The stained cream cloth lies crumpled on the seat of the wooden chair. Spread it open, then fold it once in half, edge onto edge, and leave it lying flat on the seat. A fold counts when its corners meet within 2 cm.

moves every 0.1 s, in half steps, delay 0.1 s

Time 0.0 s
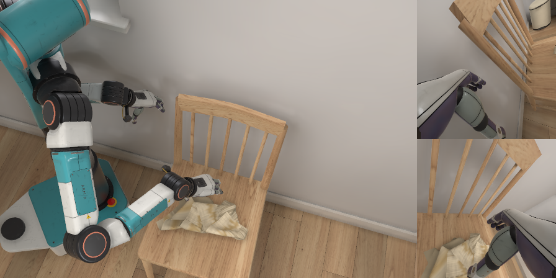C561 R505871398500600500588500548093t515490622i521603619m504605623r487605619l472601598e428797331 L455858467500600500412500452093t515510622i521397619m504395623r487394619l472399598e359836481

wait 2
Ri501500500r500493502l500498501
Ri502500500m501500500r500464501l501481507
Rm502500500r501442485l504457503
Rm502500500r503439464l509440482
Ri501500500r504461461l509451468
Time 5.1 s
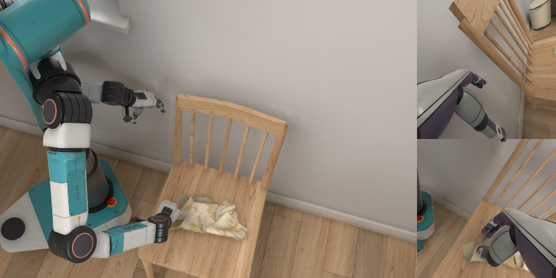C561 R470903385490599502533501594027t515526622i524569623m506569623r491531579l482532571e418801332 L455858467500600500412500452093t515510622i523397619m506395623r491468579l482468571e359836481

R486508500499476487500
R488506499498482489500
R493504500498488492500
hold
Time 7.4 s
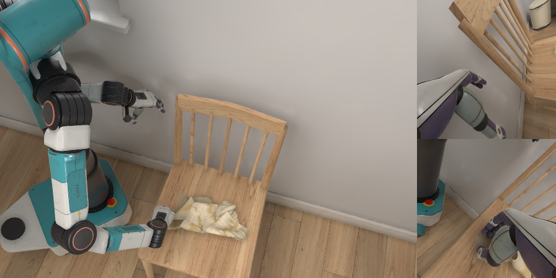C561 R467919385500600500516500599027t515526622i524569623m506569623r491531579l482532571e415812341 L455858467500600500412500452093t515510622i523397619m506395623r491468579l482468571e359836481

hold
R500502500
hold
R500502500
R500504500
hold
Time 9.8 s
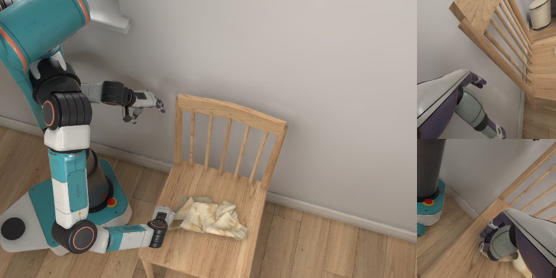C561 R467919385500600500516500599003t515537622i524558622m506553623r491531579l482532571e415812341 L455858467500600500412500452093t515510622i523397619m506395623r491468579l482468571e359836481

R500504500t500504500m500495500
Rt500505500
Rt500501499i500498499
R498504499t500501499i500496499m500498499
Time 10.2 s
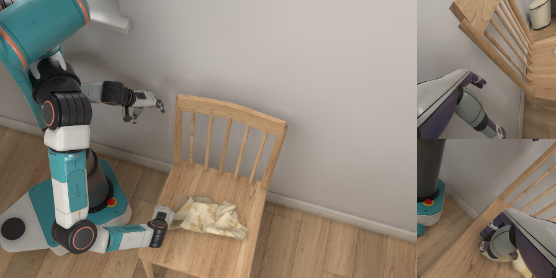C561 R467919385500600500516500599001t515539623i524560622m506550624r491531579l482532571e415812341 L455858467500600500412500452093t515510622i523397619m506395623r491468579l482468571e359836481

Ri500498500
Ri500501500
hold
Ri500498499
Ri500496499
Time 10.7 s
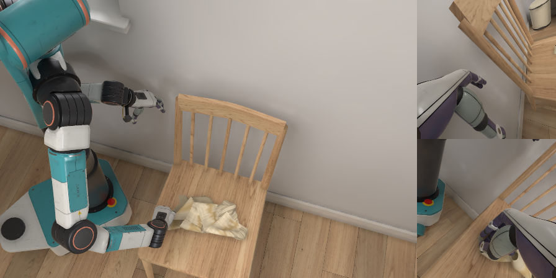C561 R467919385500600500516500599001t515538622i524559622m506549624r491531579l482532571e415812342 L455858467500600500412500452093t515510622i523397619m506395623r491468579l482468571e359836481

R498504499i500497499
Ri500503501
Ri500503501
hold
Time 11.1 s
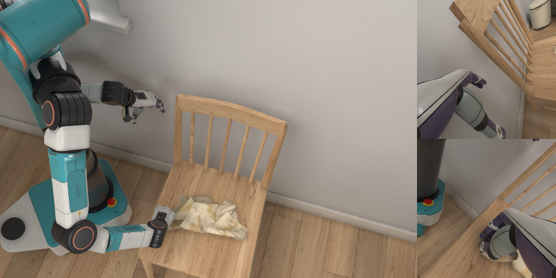C561 R467919385500600500516500599000t515538622i524557622m506549624r491531579l482532571e415812342 L455858467500600500412500452093t515510622i523397619m506395623r491468579l482468571e359836481

Ri500498499
R498506499i500496499
hold
R497504498i500503501
Ri500502501
R498504499i500498500
hold
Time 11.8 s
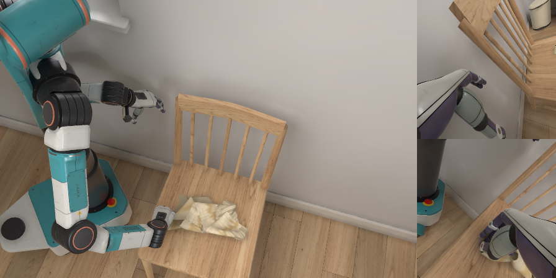C561 R467919385500600500516500599000t515538622i524558622m506549624r491531579l482532571e415812342 L455858467500600500412500452093t515510622i523397619m506395623r491468579l482468571e359836481

Ri500496499
Ri500496499
Ri500496499
Ri500496499
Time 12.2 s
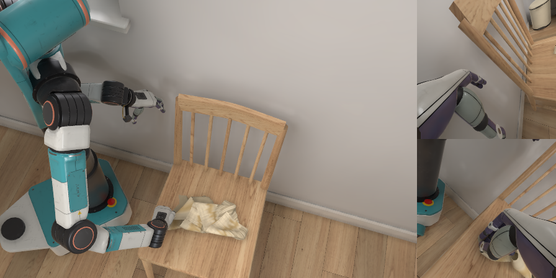C561 R467919385500600500516500599000t515538622i524553621m506549624r491531579l482532571e415812342 L455858467500600500412500452093t515510622i523397619m506395623r491468579l482468571e359836481

Rt500506498i499499499m500496498r500500499l501500500
Rt501513495i499497498m499492496r500499496l501500497
R498506499t502519492i498494498m498489495l502499496
Rt502520491m498489494r500499496
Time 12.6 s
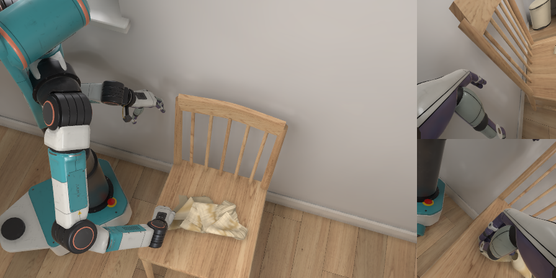C561 R467919385500600500516500599000t516539622i523549619m507549623r492531577l482532569e415812342 L455858467500600500412500452093t515510622i523397619m506395623r491468579l482468571e359836481

R497504498r500499496l502499496
Rr500499496l502499496
Rt501519492i499495498r500499496l501499496
Rr500499496l501499496
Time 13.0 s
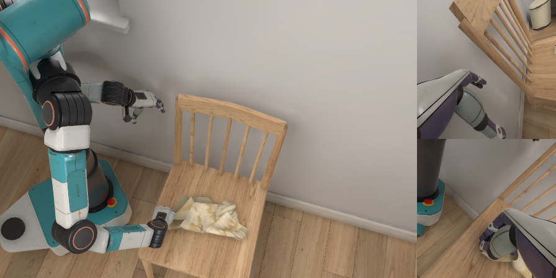C561 R467919385500600500516500599000t516540622i523548619m507548623r492530573l484530564e415812342 L455858467500600500412500452093t515510622i523397619m506395623r491468579l482468571e359836481

Rr500499496
Rt501519492r500499496l501500498
R498500499r500499496l500501498
R498484499r500499496
R498464499r500500496l500501499
R500450500t501519492l500501499
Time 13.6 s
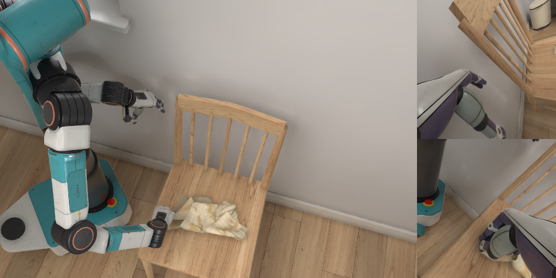C561 R467918385500600500516500599000t516540622i524547619m507549623r492528567l483530559e415811341 L455858467500600500412500452093t515510622i523397619m506395623r491468579l482468571e359836481

R500448500l500501499
R500454500r500501497
R500464500
R500480500
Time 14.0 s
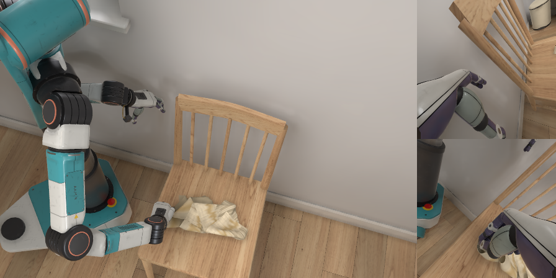C561 R467907385500600500516500599000t516541622i524547619m507549623r492528565l483531557e415804334 L455858467500600500412500452093t515510622i523397619m506395623r491468579l482468571e359836481

hold
hold
hold
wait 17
R507474493493510500500
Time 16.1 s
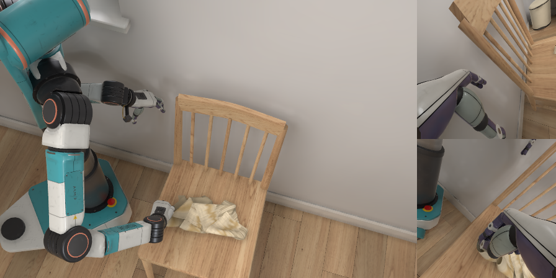C561 R467905385500600500516500599000t516541622i524548619m507549623r492529564l483531557e415802333 L455858467500600500412500452093t515510622i523397619m506395623r491468579l482468571e359836481

R516448487487520498500
R522434486485526497500
R523432487485528497500
R523430487485530497500
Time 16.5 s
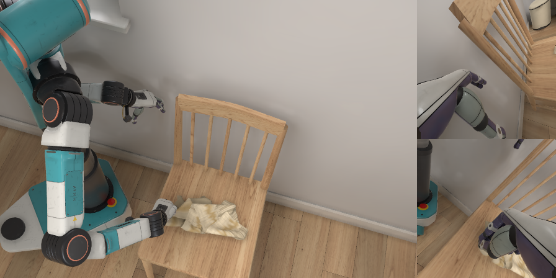C561 R470896382501600492529508596000t516541622i524548619m507549623r492529564l483531557e417792327 L455858467500600500412500452093t515510622i523397619m506395623r491468579l482468571e359836481

R524428485483530496500e444496501
R527428482481530497500
R525428481481532497500
R527428482482532498500
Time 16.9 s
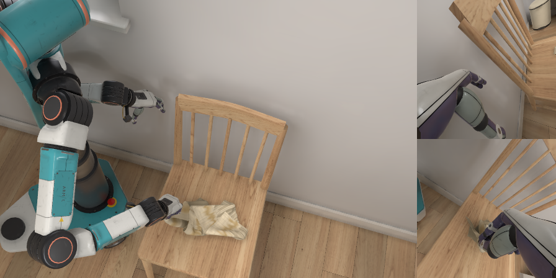C561 R475880379500598479549518585000t516541622i524548619m507549623r492529564l483531557e407789326 L455858467500600500412500452093t515510622i523397619m506395623r491468579l482468571e359836481

R527428482482530498500
R527428482481530497500i497495498
R526428483483530496500
R528428490489526495500
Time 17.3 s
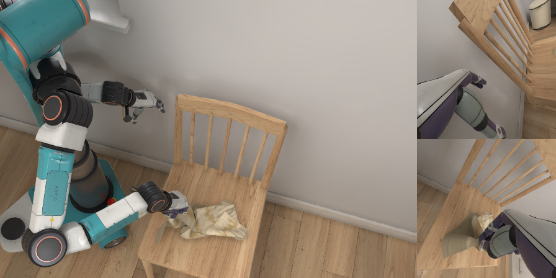C561 R481864374496594467568527568000t516541622i524548619m507549623r492529564l483531557e403792328 L455858467500600500412500452093t515510622i523397619m506395623r491468579l482468571e359836481

R532428495492522494500i499494497
R538430504501518491500
R543432512512512486500
R545432518518508483500
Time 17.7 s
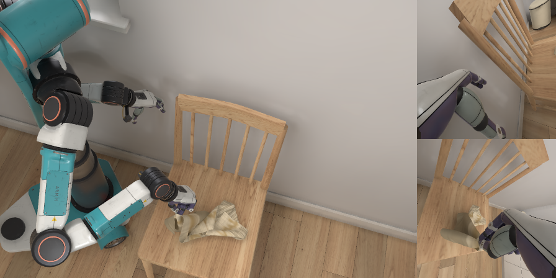C561 R488848373494593463581526553000t516541622i524549619m507549623r492529564l483531557e406794328 L455858467500600500412500452093t515510622i523397619m506395623r491468579l482468571e359836481

R549432523522506481500i497494498
R550432526525504481500
R550432526526504479500
R550432526526504479500
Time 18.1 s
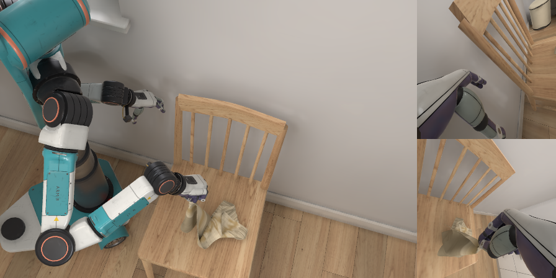C561 R499833378506598479585506552000t516541622i523549619m507549623r492529564l483531557e409796329 L455858467500600500412500452093t515510622i523397619m506395623r491468579l482468571e359836481

R550434526526506479500
R550434526526506479500
R549434528524506478500
R550434526523506480500
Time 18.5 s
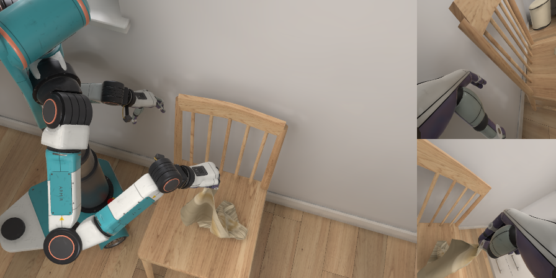C561 R511818385521598498586482547000t516541622i523549619m507549623r492529564l483531557e415801332 L455858467500600500412500452093t515510622i523397619m506395623r491468579l482468571e359836481

R550436526525506481500
R548438525525506481500
R542442523522506481500
R534450521518506483500
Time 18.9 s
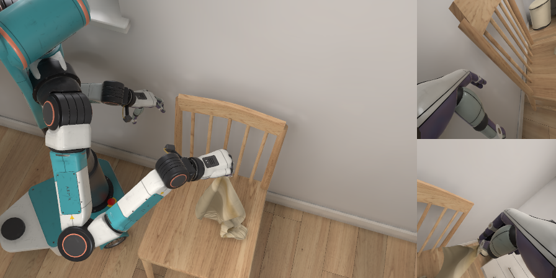C561 R522804391535592515584462538000t516541622i523549619m507549623r492529564l483531557e423805335 L455858467500600500412500452093t515510622i523397619m506395623r491468579l482468571e359836481

R528462516513504487500
R516480508507502493500
hold
hold
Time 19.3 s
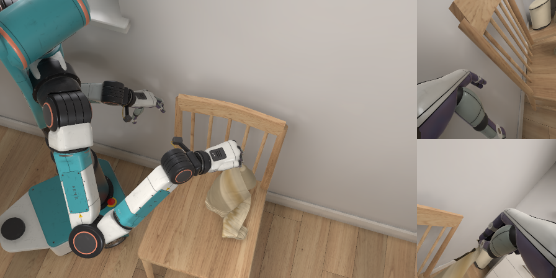C561 R529795395544587523581451531000t516541622i523549619m507549623r492529564l483531557e428807338 L455858467500600500412500452093t515510622i523397619m506395623r491468579l482468571e359836481

hold
hold
R498496499 L500496500
R498490499e500492500 L500488500e509494523
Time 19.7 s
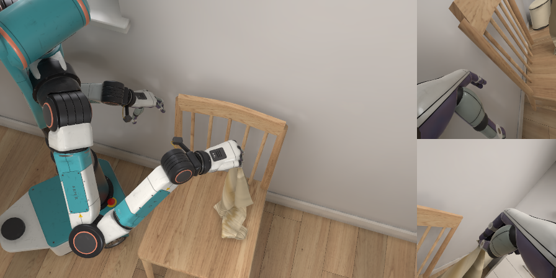C561 R529795395544587523581450531000t516541622i523549619m507549623r492529564l483531557e428807338 L455858467500600500412500452093t515510622i523397619m506395623r491468579l482468571e359836481

R500478500e499484502 L500478500e513484535
R499468502e501474503 L499470502e507472522
R497460501e502466501 L498462499500500500500e501464506
R498452499e503460499 L500452500e501460498
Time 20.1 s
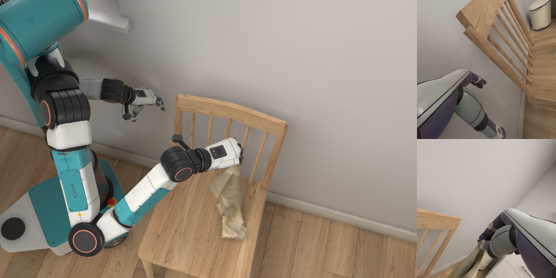C561 R529791395544587523581450531000t516541622i523549619m507549623r492529564l483531557e429804338 L455853467500600500412500452093t515510622i523397619m506395623r491468579l482468571e361833485

R500448500e506458499 L500448500e502458497
R500450500e504458501 L500450500e502458497
R500456500e500460500 L500456500e500458500
R500458500e499460502 L500460500e499458502
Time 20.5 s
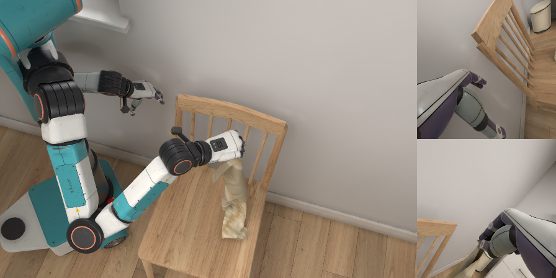C561 R529780395544587523581450531000t516541622i523549619m507549623r492529564l483531557e430795338 L455842467500600500412500452093t515510622i523397619m506395623r491468579l482468571e361824485

R500458500e499460502 L499460502e497458501
R500458500e497460501 L497458501e498458499
R498458499e500460500 L498456499e500458500
R500456500e500460500 L500456500e500460500
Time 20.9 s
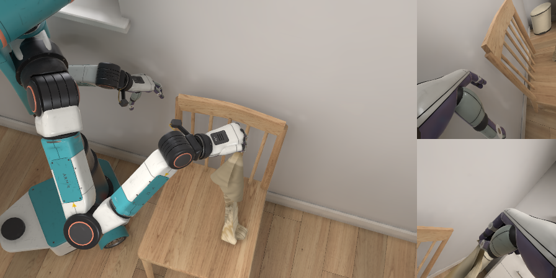C561 R529771395544587523581450531000t516541622i523549619m507549623r492529564l483531557e430786338 L455833468500600500412500452093t515510622i523397619m506395623r491468579l482468571e361814485

R499456502e500460500 L500456500e501460498
R499460502e497462501 L500460500e500460500
R500462500e497462501 L500462500e499460502
R500460500e499462502 L500462500e499460502
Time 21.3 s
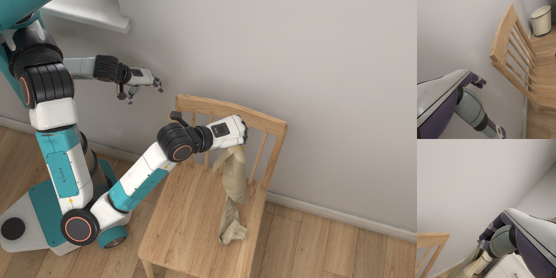C561 R529762395544587523581450531000t516541622i523549619m507549623r492529564l483531557e430777339 L455824467500600500412500452093t515510622i523397619m506395623r491468579l482468571e361805485

R500458500e499462502 L498460499e500460500
R498458499e499462502 L498458499e500460500
R498460499e497462501 L500460500e498460499
R500460500e499460502 L500460500e500460500
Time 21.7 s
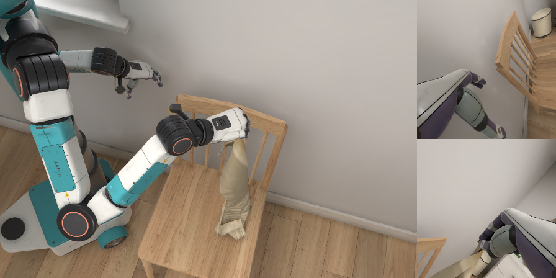C561 R529753395544587523581450531000t516541622i523549619m507549623r492529564l483531557e430768339 L455815467500600500412500452093t515510622i523397619m506395623r491468579l482468571e361796485

R500462500e499462502 L500462500e500460500
R499466502e496464502 L500466500e497460501
R499476502e493470503 L498476499e496464502
R500486500e495484504 L497486501e496478502
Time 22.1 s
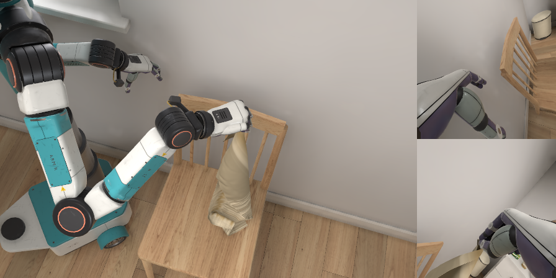C561 R529745395544587523581450531000t516541622i523549619m507549623r492529564l483531557e430760339 L455807467500600500412500452093t515510622i523397619m506395623r491468579l482468571e361787485

Re499496502
L500498500
hold
hold
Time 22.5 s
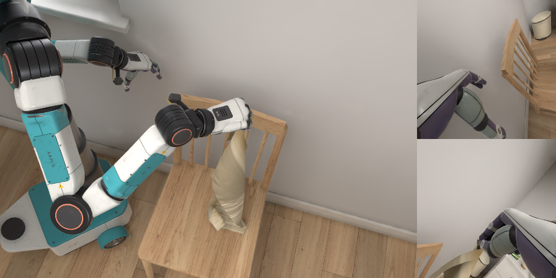C561 R529743395544587523581451531000t516541622i523549619m507549623r492529564l483531557e429758340 L455805467500600500412500452093t515510622i523397619m506395623r491468579l482468571e360784485

hold
hold
hold
hold
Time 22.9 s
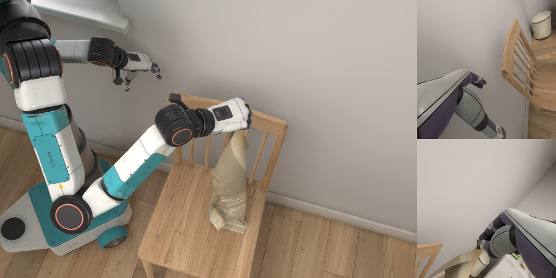C561 R529743395544587523581451531000t516541622i523549619m507549623r492529564l483531557e429758340 L455805467500600500412500452093t515510622i523397619m506395623r491468579l482468571e360784485

hold
hold
hold
hold
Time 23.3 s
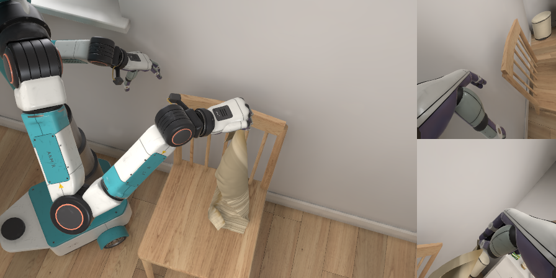C561 R529743395544587523581450531000t516541622i523549619m507549623r492529564l483531557e429758340 L455805467500600500412500452093t515510622i523397619m506395623r491468579l482468571e360784485

hold
hold
hold
hold
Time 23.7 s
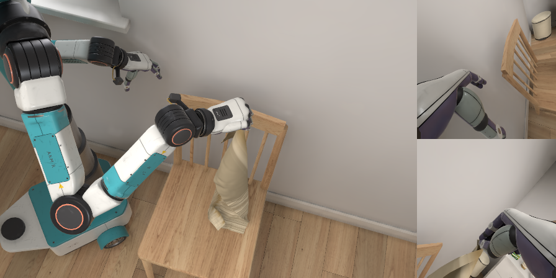C561 R529743395544587523581451531000t516541622i523549619m507549623r492529564l483531557e429758340 L455805467500600500412500452093t515510622i523397619m506395623r491468579l482468571e360784485

hold
hold
hold
hold
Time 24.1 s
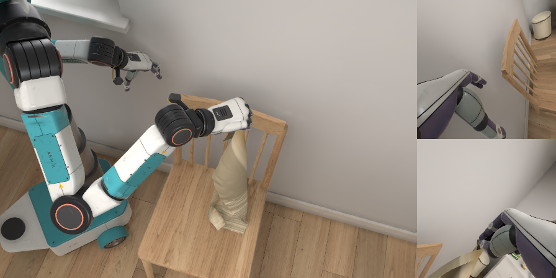C561 R529743395544587523581451531000t516541622i523549619m507549623r492529564l483531557e429758340 L455805467500600500412500452093t515510622i523397619m506395623r491468579l482468571e360784485

hold
hold
hold
hold
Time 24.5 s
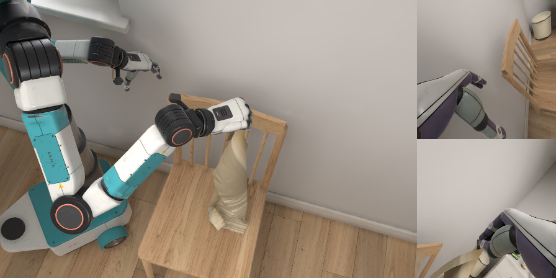C561 R529743395544587523581451531000t516541622i523549619m507549623r492529564l483531557e429758340 L455805467500600500412500452093t515510622i523397619m506395623r491468579l482468571e360784485

hold
hold
hold
hold
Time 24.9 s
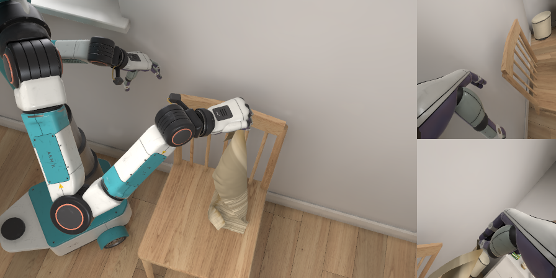C561 R529743395544587523581451531000t516541622i523549619m507549623r492529564l483531557e429758340 L455805467500600500412500452093t515510622i523397619m506395623r491468579l482468571e360784485

hold
hold
hold
hold
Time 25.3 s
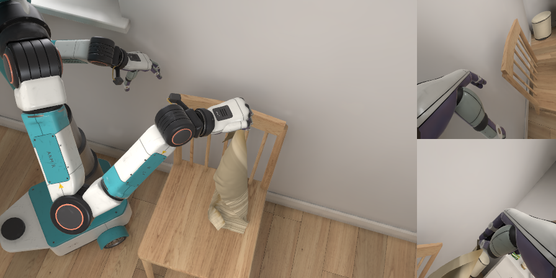C561 R529743395544587523581451531000t516541622i523549619m507549623r492529564l483531557e429758340 L455805467500600500412500452093t515510622i523397619m506395623r491468579l482468571e360784485

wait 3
R498498503500502500500 L510498485488504497500t500497500i500502501m500503500e510500514
R497498505501504503500 L523498470474508495500t500494500i500505502m500506500e520500528
R498496506499504504500 L527500463470508494500t500491500i500508503m500509500e522500532
R498496506498504503500 L529500460468508493500t500489500i500510503m500511500e517498518
